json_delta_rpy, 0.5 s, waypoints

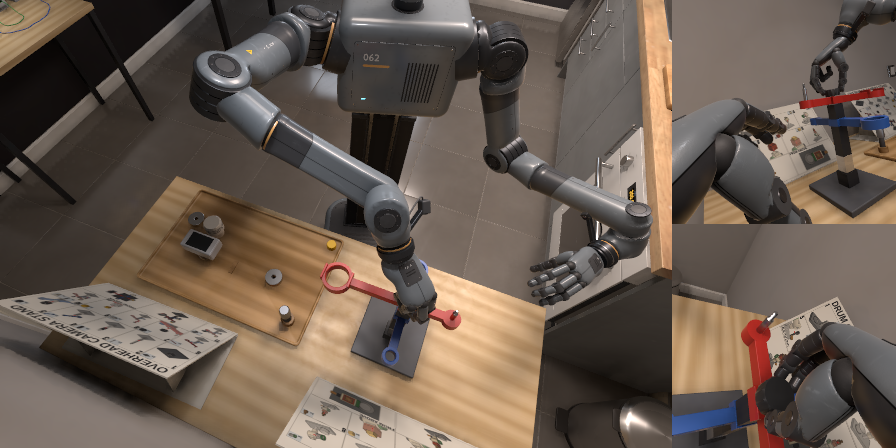R 600 41 289, 2 0 -100, 83 56 1, 30, tips 15 23 123, 26 71 125, 6 68 123, -14 43 57. L 495 353 209, 15 -73 -67, -68 41 -60, 96, tips 17 13 122, 29 -106 123, 6 -107 125, -18 -107 121. Base. Camera 842 -93 976, -51 -3 -86, -8 100 1

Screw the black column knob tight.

{"right": {"position": {"x": -0.2, "y": 1.3, "z": 0.0}, "rotation": {"roll": 0.1, "pitch": 0.4, "yaw": -55.2}, "grip": 0.17, "thumb": {"thumb_x": 4.5, "thumb_y": 27.4, "thumb_z": -8.1}, "index": {"index_x": -1.0, "index_y": -15.9, "index_z": -4.0}, "middle": {"middle_x": 0.0, "middle_y": -10.0, "middle_z": -3.8}, "ring": {"ring_x": 0.2, "ring_y": -0.8, "ring_z": 0.5}}, "left": {"position": {"x": -0.2, "y": 0.9, "z": -0.6}}, "base": {"forward": -0.1, "left": -0.1, "turn_left": 0.0}}
